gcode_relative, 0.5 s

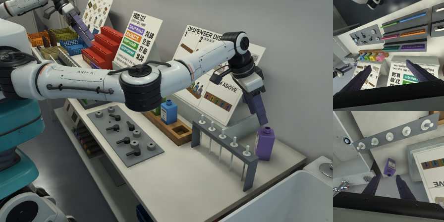R 560 -651 1000, 32 -28 -90, 65 76 0, 56. L 540 174 1090, 21 -60 -77, 41 77 -48, 128. Base. Camera -177 -895 1445, 66 55 -51, 64 -77 0

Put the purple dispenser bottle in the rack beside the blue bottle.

T1 G91 G1 X24.8 Y-18.1 Z-21.3 A-0.3 B-0.2 C0.6 S55.6
